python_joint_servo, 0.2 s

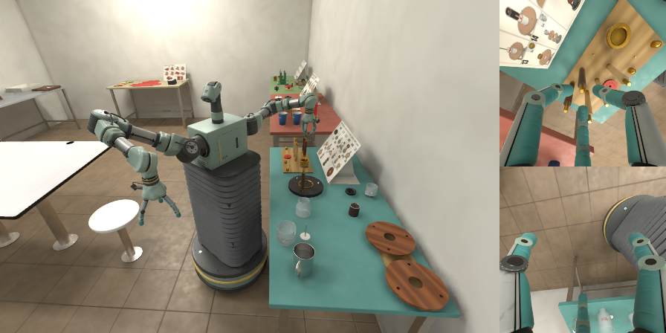R joints 38 133 -47 137 -89 79 80, 172 -470 220, 0 0 -100, 0 100 0, 142, tips 0 -82 147, 71 41 147, -71 41 147. L joints 94 113 -77 98 -139 134 -140, 178 660 199, 0 -1 -100, 25 -97 1, 35, tips 0 26 146, 22 -12 146, -22 -12 146. Torso joints 255. Base. Camera 981 -751 867, -61 62 -50, 73 68 -4
right.servo_j([0.666, 2.320, -0.829, 2.397, -1.560, 1.373, 1.400])
right.gripper.move(0.142)
right.move_thumb(0.000, -0.082, 0.147)
right.move_index(0.071, 0.041, 0.147)
right.move_middle(-0.071, 0.041, 0.147)
left.servo_j([1.636, 1.967, -1.352, 1.716, -2.418, 2.341, -2.437])
left.gripper.move(0.035)
left.move_thumb(0.000, 0.026, 0.146)
left.move_index(0.022, -0.012, 0.146)
left.move_middle(-0.022, -0.012, 0.146)
torso.move(0.255)
base.move(0.000, 0.000, 0.000)

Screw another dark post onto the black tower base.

left.servo_j([1.628, 1.984, -1.391, 1.708, -2.383, 2.269, -2.368])
